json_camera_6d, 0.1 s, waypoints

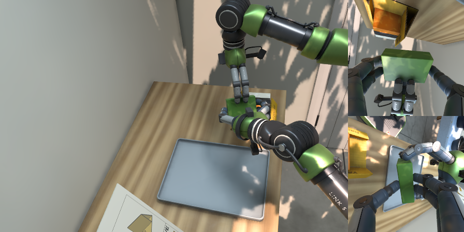R 189 -52 840, 14 99 9, -8 10 -99, 20, tips 0 -18 144, 12 19 146, -12 19 145. L 193 -21 834, 4 -37 93, -99 14 9, 80, tips 0 49 145, 12 -48 147, -12 -48 147. Base. Camera 774, -16 -69 -71
{"right": {"position": [0.189, -0.052, 0.840], "rotation": [0.987, -0.136, -0.091, -0.077, 0.105, -0.992], "gripper": 0.020, "thumb": [0.000, -0.018, 0.144], "index": [0.012, 0.019, 0.146], "middle": [-0.012, 0.019, 0.145]}, "left": {"position": [0.193, -0.021, 0.834], "rotation": [0.161, 0.918, 0.361, -0.986, 0.136, 0.094], "gripper": 0.080, "thumb": [0.000, 0.049, 0.145], "index": [0.012, -0.048, 0.147], "middle": [-0.012, -0.048, 0.147]}, "base": [0.000, 0.000, 0.000]}

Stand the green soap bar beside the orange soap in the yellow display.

{"right": {"position": [0.189, -0.054, 0.840], "rotation": [0.987, -0.136, -0.091, -0.077, 0.104, -0.992], "gripper": 0.005, "thumb": [0.000, -0.002, 0.138], "index": [0.012, 0.006, 0.142], "middle": [-0.012, 0.006, 0.142]}, "left": {"position": [0.193, -0.021, 0.834], "rotation": [0.170, 0.918, 0.359, -0.985, 0.145, 0.095], "gripper": 0.102, "thumb": [0.000, 0.061, 0.145], "index": [0.012, -0.059, 0.147], "middle": [-0.012, -0.059, 0.147]}, "base": [0.000, 0.000, 0.000]}
